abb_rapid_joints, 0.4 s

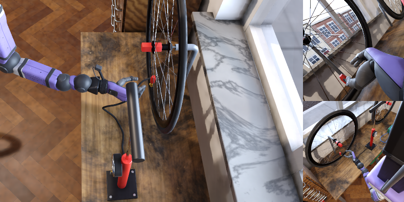R joints -64 -7 106 -16 -11 84, 133 531 163, -44 89 -13, 89 45 10, 40, tips 15 19 121, 24 75 123, 6 74 123, -9 31 79, -18 33 71. Torso joints 200. Base. Camera 830 351 1282, -47 17 -86, 11 98 13
MoveAbsJ [-63.8,-6.6,105.6,-16.0,-11.3,83.6], vmax, fine, tool0;
g_MoveTo 40.5;
Set_thumb [14.6,19.0,121.3];
Set_index [23.9,74.6,122.8];
Set_middle [6.1,74.3,122.9];
Set_ring [-9.1,31.4,79.2];
Set_little [-18.4,32.7,70.9];
Set_torso [200.1];
Set_base [0.0,0.0,0.0];

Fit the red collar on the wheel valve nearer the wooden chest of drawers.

MoveAbsJ [-56.7,-8.8,113.6,-23.8,-16.0,87.0], vmax, fine, tool0;
g_MoveTo 59.8;
Set_thumb [14.4,9.2,121.6];
Set_index [24.0,84.8,123.1];
Set_middle [6.4,85.2,122.8];
Set_ring [-9.0,31.3,78.3];
Set_little [-18.1,33.0,71.4];
